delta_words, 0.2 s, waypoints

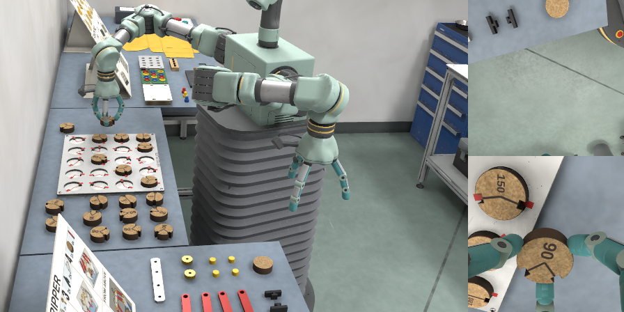R -384 866 1834, 0 100 0, -8 0 100, 45, tips 0 -31 146, 26 15 146, -27 14 146. L 230 672 1111, 0 100 0, -44 0 90, 142, tips 0 82 147, 71 -41 147, -71 -41 147. Base. Camera 932, 4 47 88, 100 -8 0

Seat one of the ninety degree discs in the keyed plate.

R left 16 down 1 near 14 ccw 12 close 14t500511496i485492495m514492495 L right 0 tipaway 0 B500500500
